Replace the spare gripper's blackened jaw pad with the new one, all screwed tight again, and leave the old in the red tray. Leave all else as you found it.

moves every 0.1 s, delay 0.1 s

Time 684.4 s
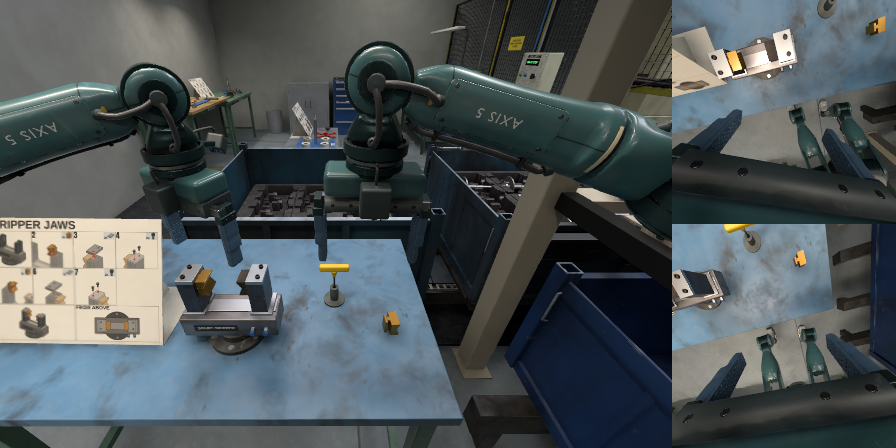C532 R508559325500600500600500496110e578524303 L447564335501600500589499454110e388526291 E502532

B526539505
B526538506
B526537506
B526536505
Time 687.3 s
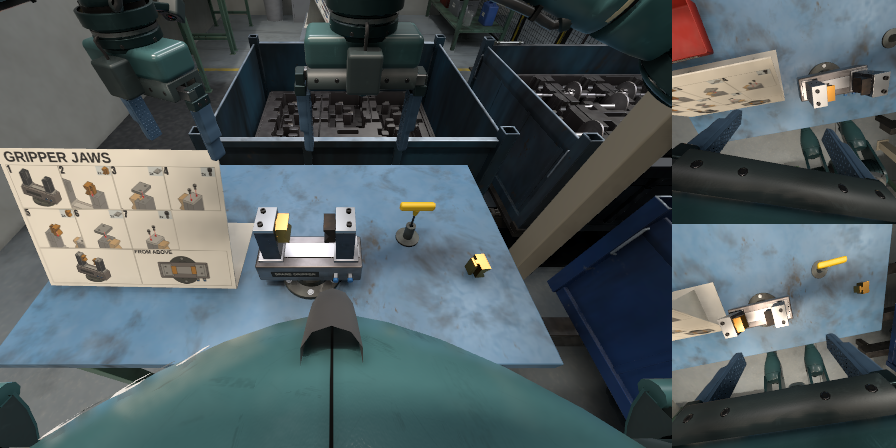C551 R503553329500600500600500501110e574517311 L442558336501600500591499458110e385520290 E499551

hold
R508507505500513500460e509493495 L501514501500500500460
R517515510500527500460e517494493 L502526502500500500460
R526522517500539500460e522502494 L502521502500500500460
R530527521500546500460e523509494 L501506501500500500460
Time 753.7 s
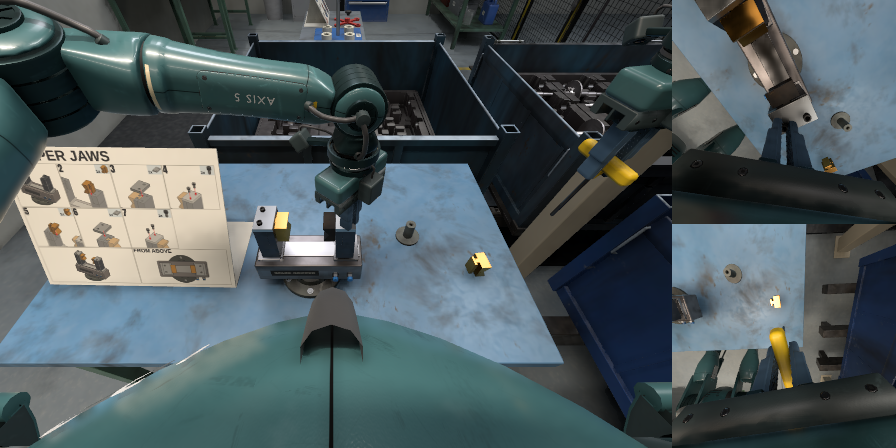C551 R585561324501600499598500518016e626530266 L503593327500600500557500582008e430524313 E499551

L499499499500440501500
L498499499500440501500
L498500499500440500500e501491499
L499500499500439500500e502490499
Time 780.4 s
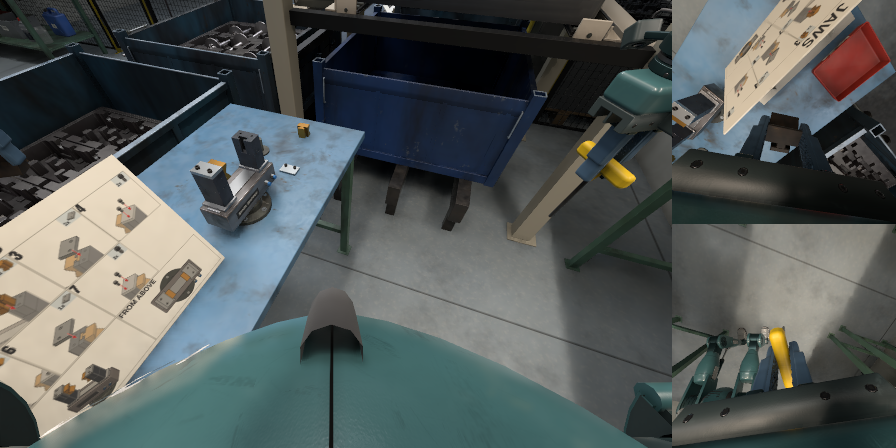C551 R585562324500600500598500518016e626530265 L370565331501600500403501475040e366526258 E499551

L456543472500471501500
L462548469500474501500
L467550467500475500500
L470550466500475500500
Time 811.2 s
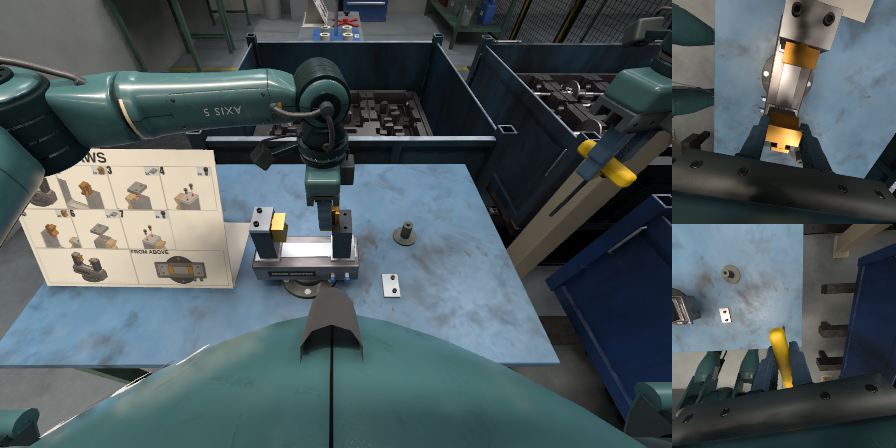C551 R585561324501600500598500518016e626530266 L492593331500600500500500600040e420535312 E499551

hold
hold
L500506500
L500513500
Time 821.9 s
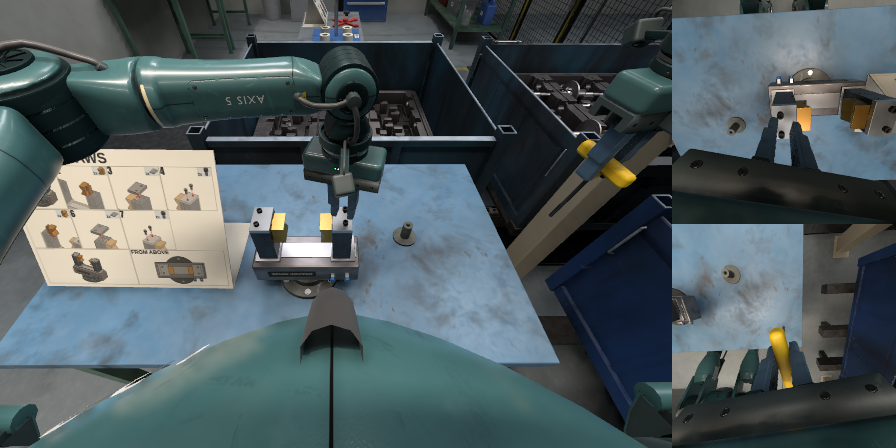C551 R585562324501600500598500518016e626530265 L500589330500600500402500518018e427532313 E499551

L501499498500449500500
L501498498499449500500
L501498498499449500500
L501498498500449500500
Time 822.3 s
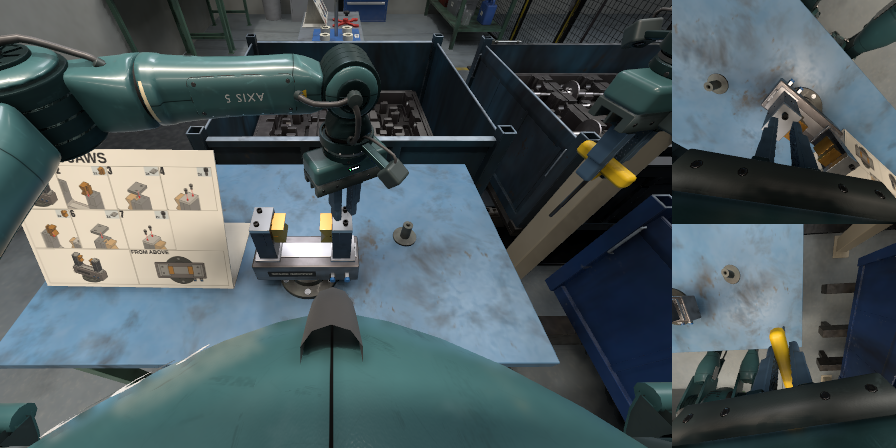C551 R585562324501600500598500518016e626530265 L501588329500600500416500446018e427531313 E499551

L502498498500450500500
L501498498500459500500
L500499499500474500500
L500500500500486500500
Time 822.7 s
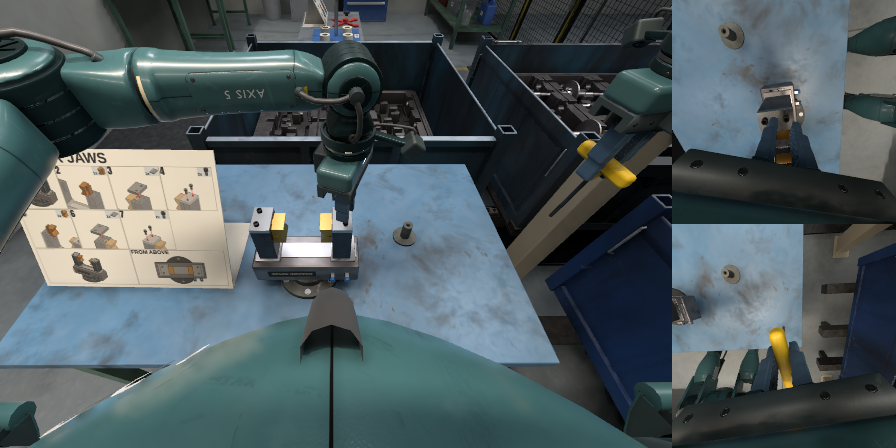C551 R585562324501600500598500518016e626530265 L501587328500600500470500405018e427530313 E499551

L500500500500490500500
L500499500500491500500
L500499499500491500500e501495500
L500500499500491500500e501487499
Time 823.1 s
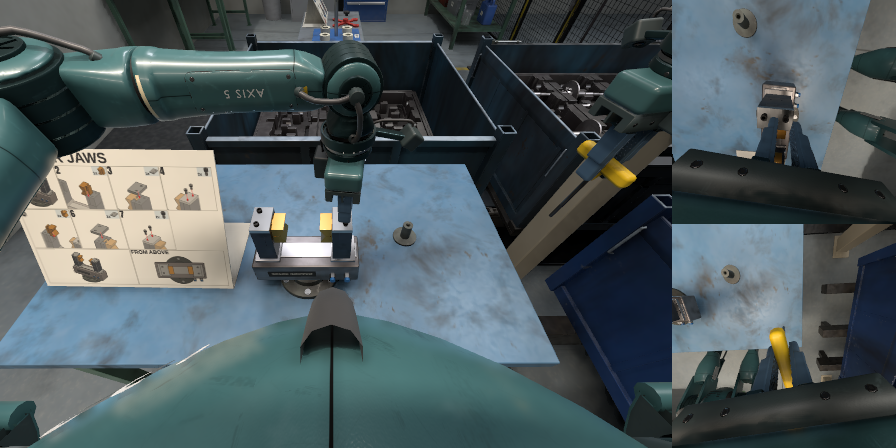C551 R585562324501600500598500518016e626530265 L501587328500600500488500401018e427530313 E499551

L501500499500491500500e503476497
L504501494498493500500e514450491
L502500497499491500500e525423480
L498498502501485500500e531424473
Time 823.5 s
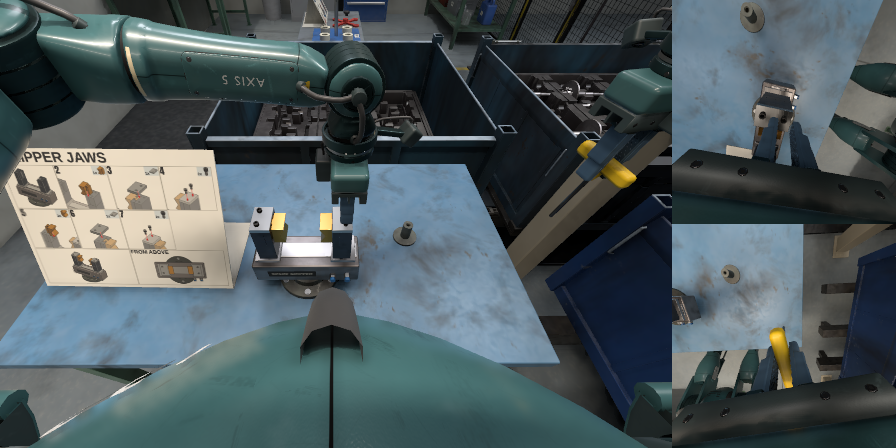C551 R585561324501600500598499518016e627530265 L502587327500600499500499400018e430517311 E499551

L497497503501480500500e536439470
L498500502500484500500e528464478
L500501502
L500503500
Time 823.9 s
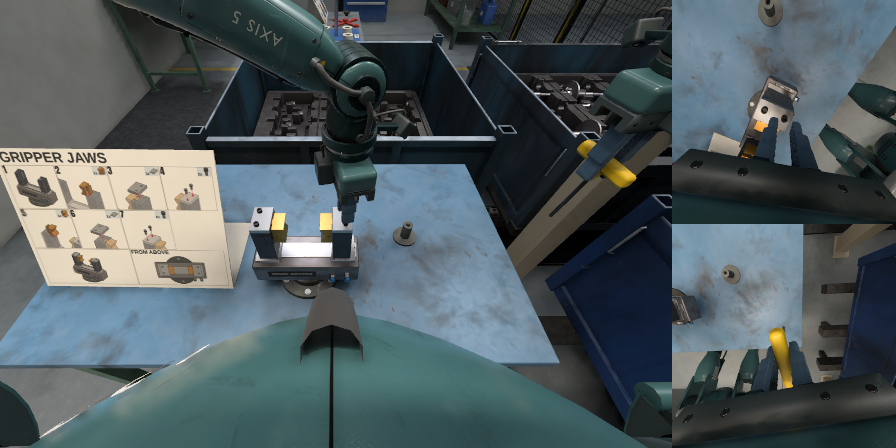C551 R585562324500600500598500518016e626530266 L501587328500600500524500403018e443492301 E499551

L499503499
L500502499
hold
hold
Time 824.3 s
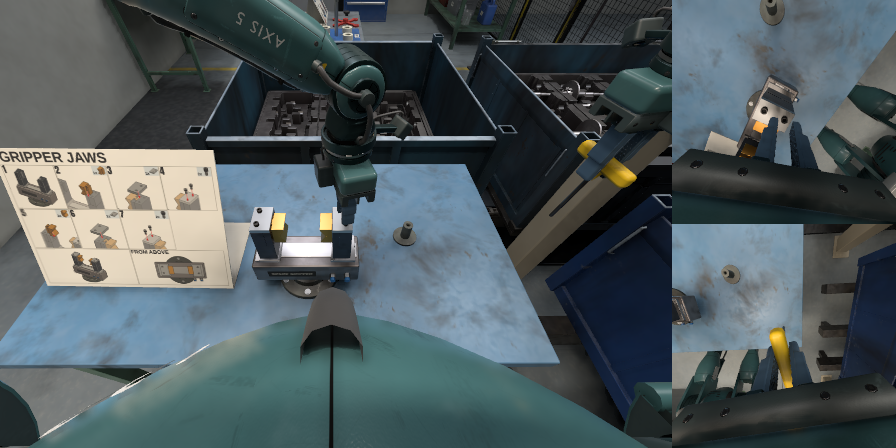C551 R585561324501600500598500518016e626530266 L501588328500600500525500403018e444492301 E499551

hold
L500510500
L500518500500504500482e508505502
L500514500500524500500e502508505
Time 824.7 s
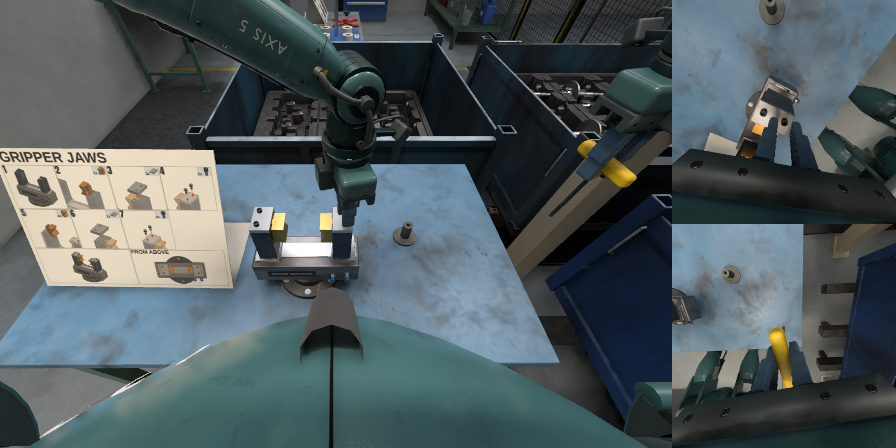C551 R585561324501600500598500518016e626530266 L501590328500600500524500403018e444493301 E499551

L500505500501547500500
L500501500500558500500
L500501500500561500500
L500501500500561500500
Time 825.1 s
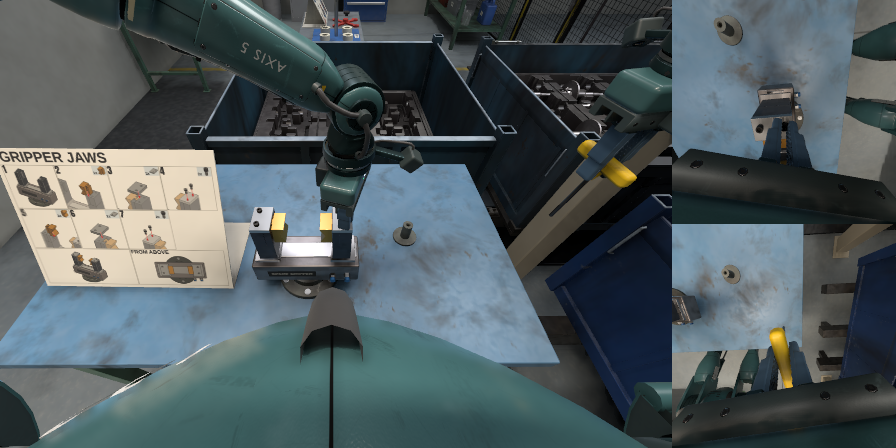C551 R585561324501600500598500518016e626530265 L502593328500600500448500414008e441499305 E499551

L500501500500561500500
L500501500500561500500
L500501500500561500500
L500501500500561500500
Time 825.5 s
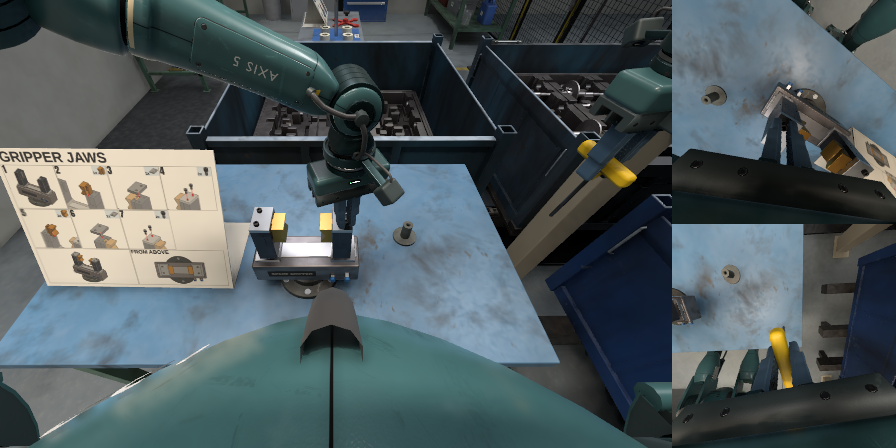C551 R585561324500600500598500518016e626530266 L502593328500600500403500476008e437504307 E499551

L499501499500561500500
L499501499500561500500e493512504
L500501499499561500500e495511503
L499501499499561500500e495512504
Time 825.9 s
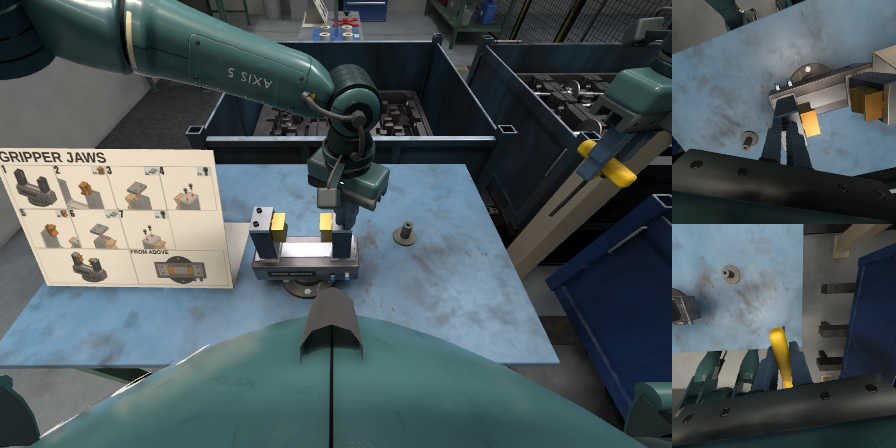C551 R585561324501600500598500518016e626530266 L501592327500600500428500569008e433511310 E499551

L499501499500561500500e495512504
L499501499500561500500e495511503
L499501500500561500500e496511503
L499501500500561501500
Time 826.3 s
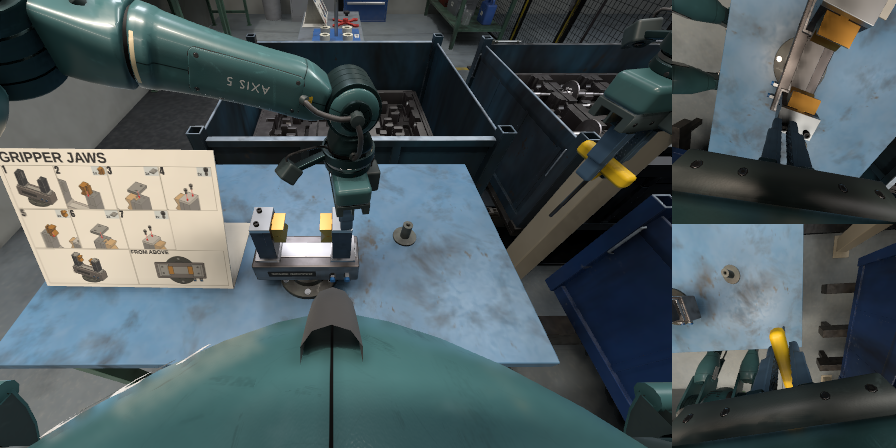C551 R585562324500600500598500518016e626530265 L501593327501600500498500600008e431514311 E499551

L499500499500561501500
L499501499500560500500
L499501499500560500500
L499501499500560501500
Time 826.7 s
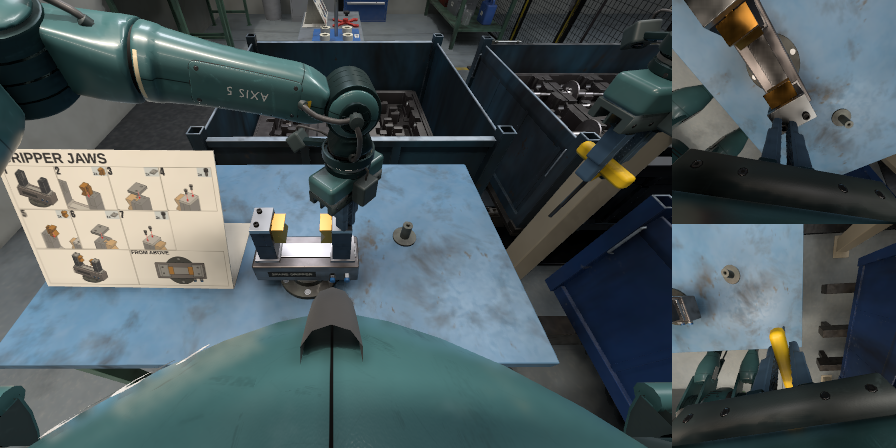C551 R585562324500600500598500518016e626530265 L501593327501600500577499564008e430519312 E499551

L499501500500561501500e499506501
L499501500499561501500e499505501
L499500500499560501500e499506501
L499500500500560500500e499506501
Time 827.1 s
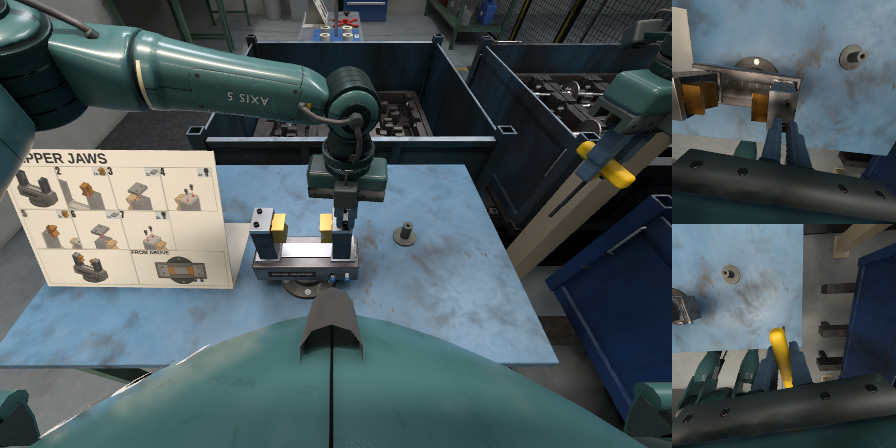C551 R585562324500600500598500518016e626530265 L501593328500600500595500469008e429523313 E499551

L499501499500556500500
L499501499500536501500
hold
L499500499500502500500
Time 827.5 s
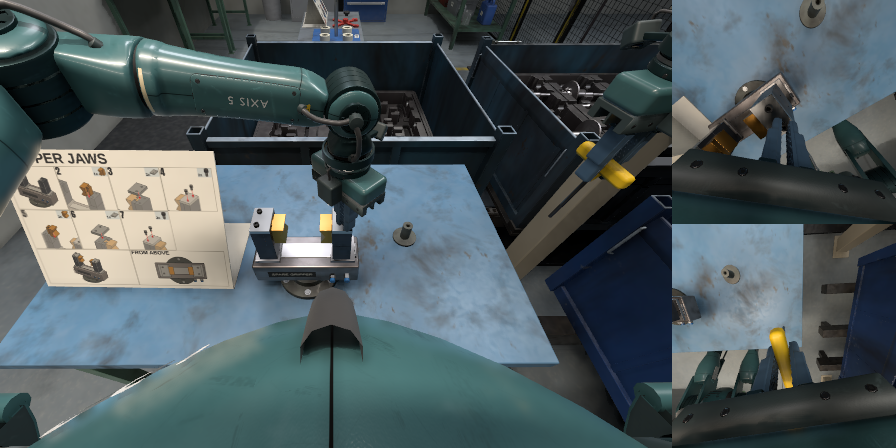C551 R585562324500600500598500518016e626530265 L501593328500600500565500424008e428524313 E499551

hold
hold
L499501499500475501514
L499501499499450500508
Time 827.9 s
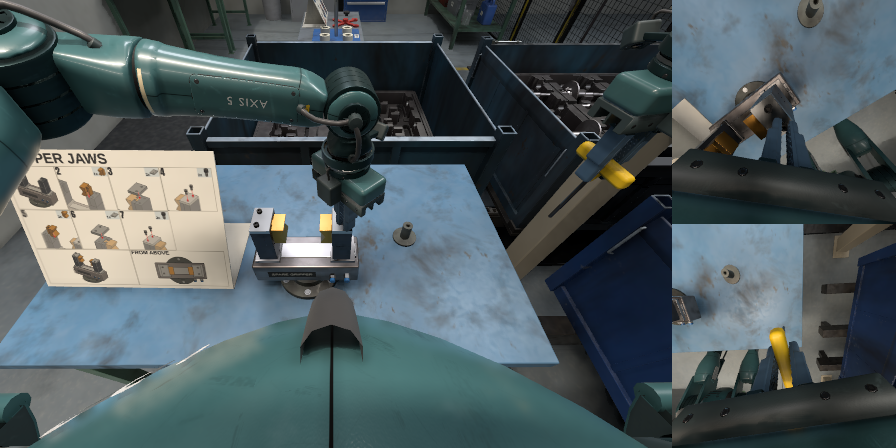C551 R585562324500600500598500518016e626530265 L501593328500600500568500426008e428525313 E499551

L500501500500439500500
L500500501500439500500e503491498
L500500500500440500500e503490498
L500499500500440500500e502492499
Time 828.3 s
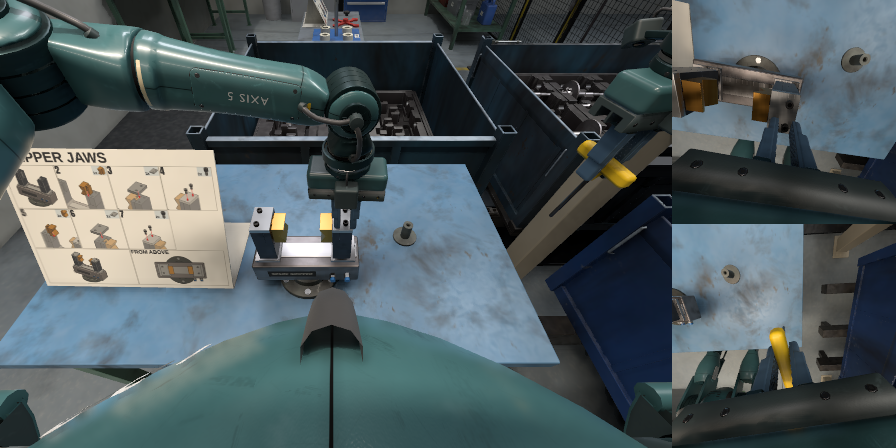C551 R585561324501600500598500518016e626530265 L501593327500600500600500505016e429521313 E499551

L501499500500439500500e502492499
L500501500500439500500e502492498
L500501500500440500500e502492498
L500499500500440499500e501491498
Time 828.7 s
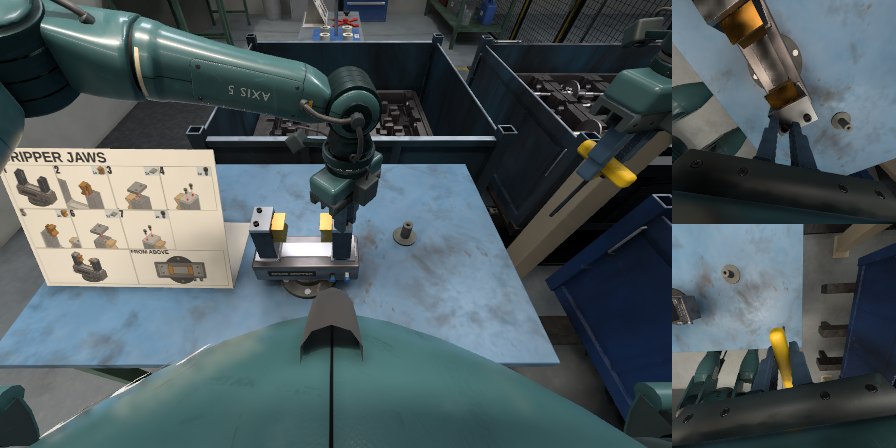C551 R585561324501600500598500518016e626530266 L501593327500600500549500587016e431517312 E499551

L499499500500439500500e502490498
L500499499500439500500e503490498
L500500499500440500500e504490497
L500501500500440500500
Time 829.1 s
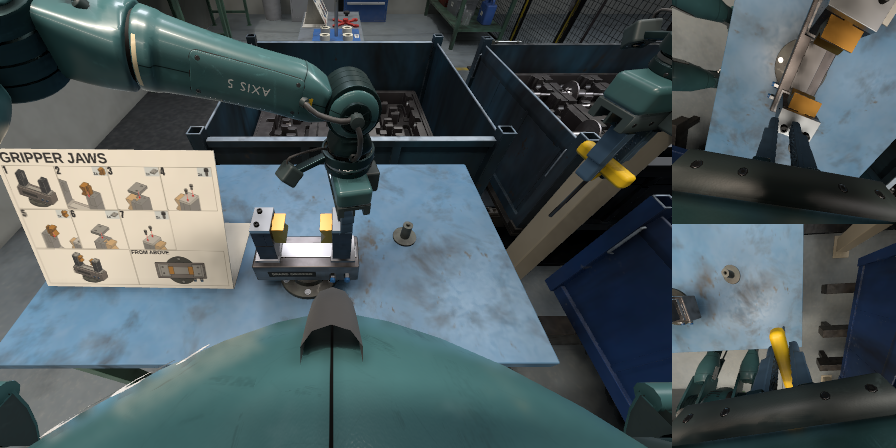C551 R585562324501600500598500518016e626530265 L501593327500600500473500596016e431515311 E499551

L499501500500439500500
L500499500500439500500
L500500500500440500500
L501500501500440500500e508486495
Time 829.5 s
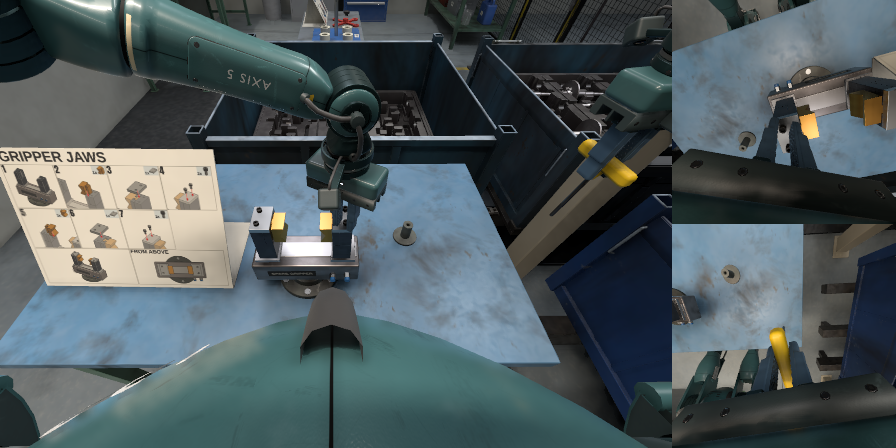C551 R585561324501600500598500518016e626530266 L501593327500600500408500539016e433510310 E499551

L501500500500440500500
L501499500500439500500
L500500500500439500500
L500501500500440500500
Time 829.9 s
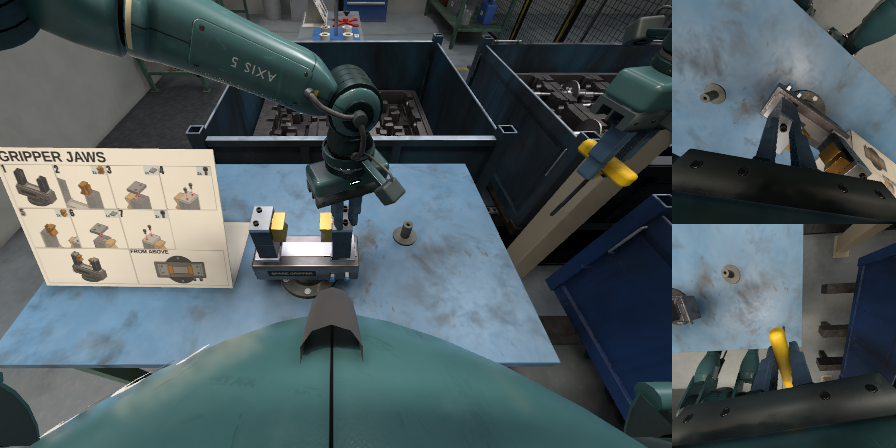C551 R585561324501600500598500518016e626530266 L502593327500600500412500452016e437504308 E499551

L500500500500440500500
L500500499500440500500
L500500500500439500500
L500500500500448500484e518482489
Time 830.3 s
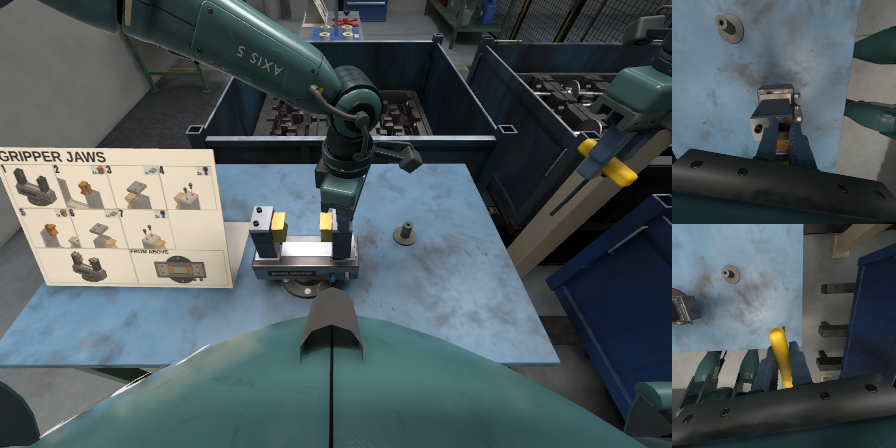C551 R585561324501600500598500518016e626530266 L501593327500600500482500402016e441498305 E499551

L500500500500489500500e509491495
L500500500500534500500e494505504
L500500499499557500500
L499500499499562500500
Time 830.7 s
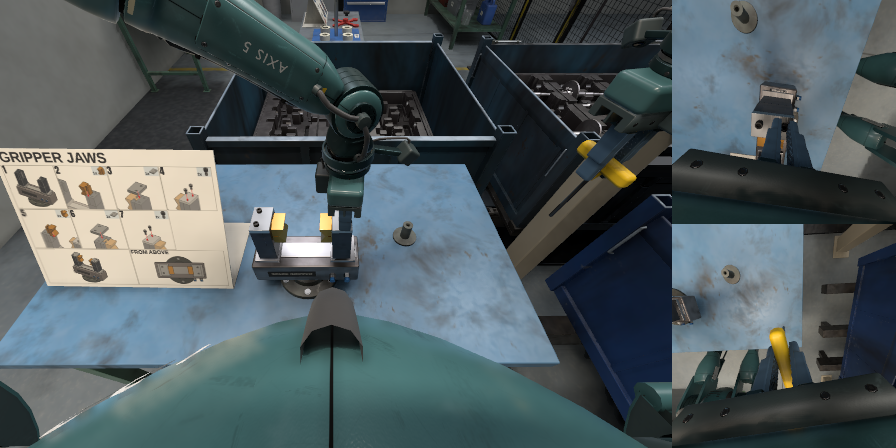C551 R585562324500600500598500518016e626530265 L501593328500600501480501402009e444495303 E499551

L499500499500561500500
L499500499500561500500
L499500499500561500500
L499499499500561500500
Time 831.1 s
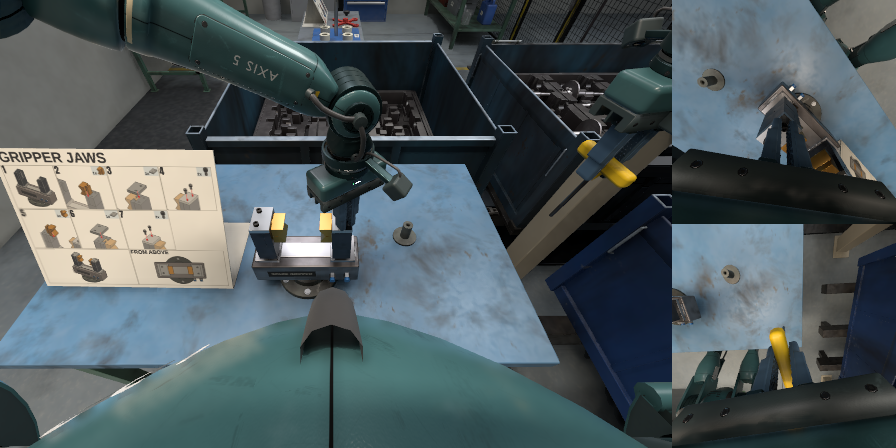C551 R585562324500600500598500518016e626530265 L501593328500600500411500455009e438502307 E499551

L498499499500561501500
L498499499500561501500
L498500499500561500500e493511504
L498500499500561500500e495510503
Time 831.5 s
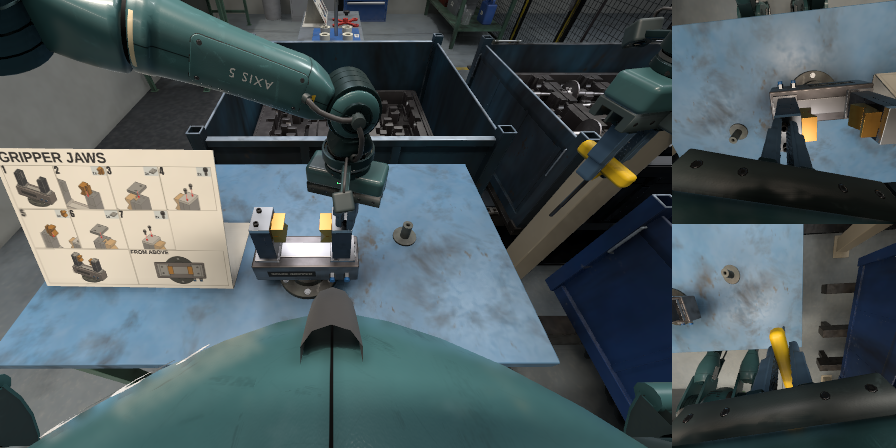C551 R585562324500600500598500518016e626530265 L501593327501600501414500552009e433510309 E499551

L498500499500561501500
L498499499500561501500
L498499499500560501500
L498499499500560501500
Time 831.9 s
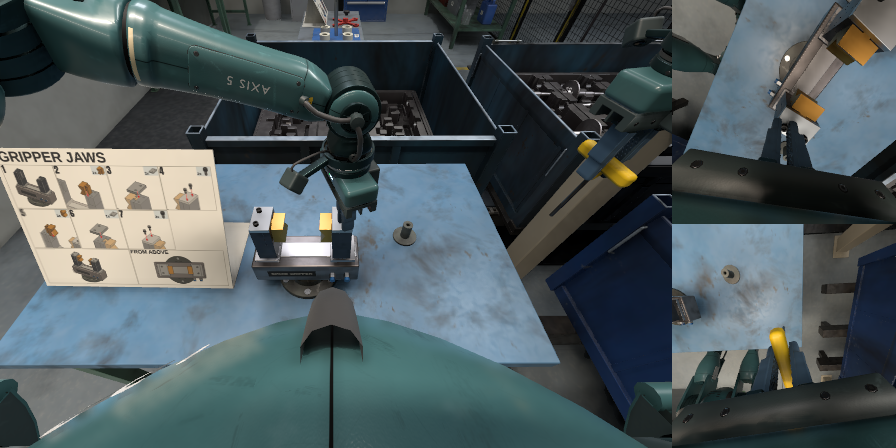C551 R585561324500600500598500518016e626530265 L501593327501600501476500597009e432513310 E499551

L499499499500561501500e497508502
L499499499500561501500e498507502
L499499500500561501500e497507502
L499499500500561500500e497508501
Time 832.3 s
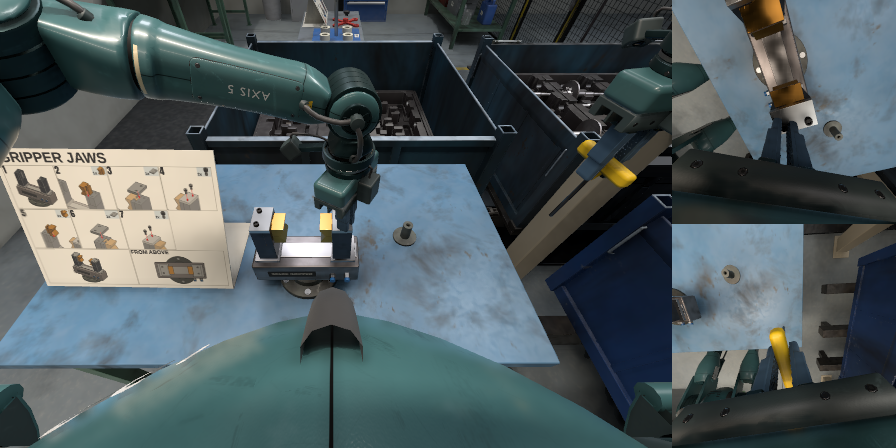C551 R585562324500600500598500518016e626530265 L501594327500600500561499579009e430518312 E499551

L499499500500560500500e497508501
L499499499500560501500e498508501
L499499499500561501500e498506501
L499499499500561500500e498506501
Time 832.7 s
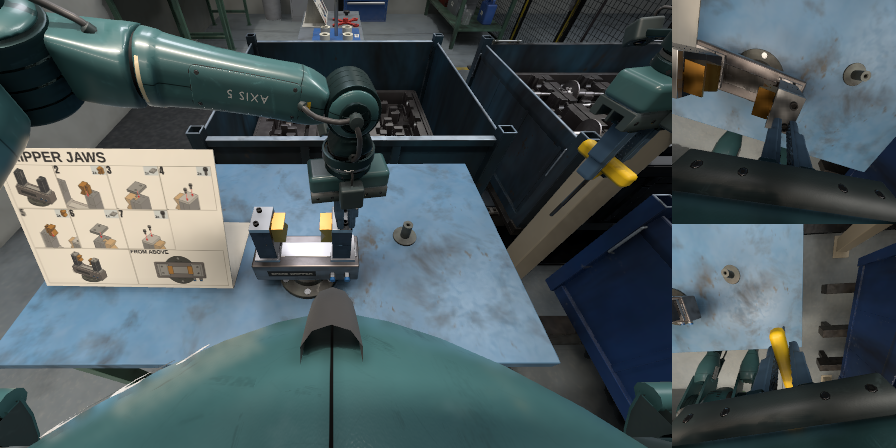C551 R585561324501600500598500518016e626530265 L501593327500600500600500491009e429521312 E499551

L499499499500561500500
L499499499500557501500
L499499500500536501500
hold
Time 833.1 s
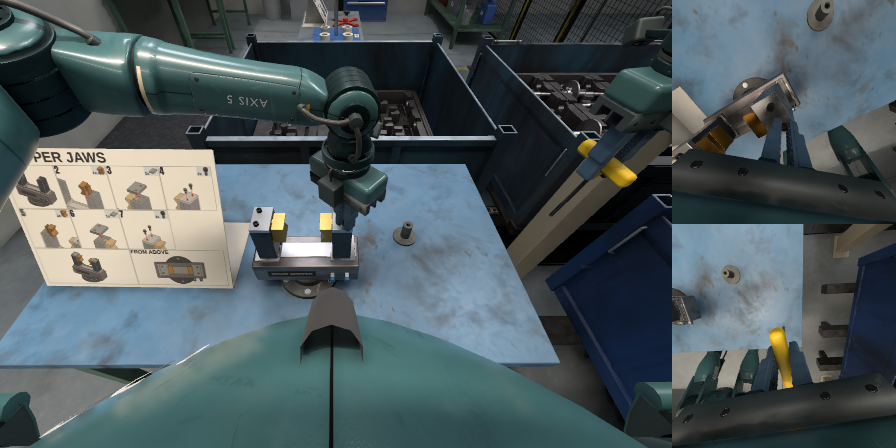C551 R585561324500600500598500518016e626530265 L501593327500600500569500427009e428524313 E499551

hold
L499499499500500500500
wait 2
L499499500500474500515
L500499500500449500507
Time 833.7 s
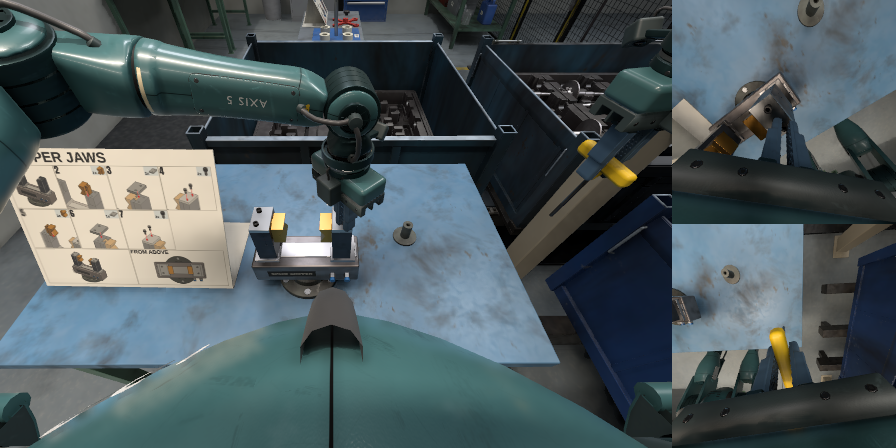C551 R585561324500600500598500518016e626530265 L501593327500600500565500424009e428524313 E499551

L500500500500439500500e503491499
L500501500499440500500e503490499
L500500500499440500500
L500500500500439500500
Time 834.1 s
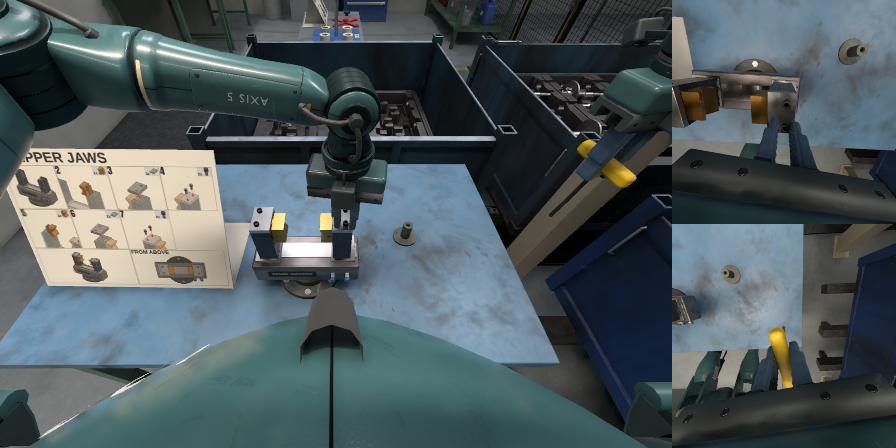C551 R585562324500600500598500518016e626530265 L501594327500600500600500505016e429521312 E499551

L500500500500439500500
L500499500500440500500
L500500500500440500500e503490498
L500500500500439500500e504488497
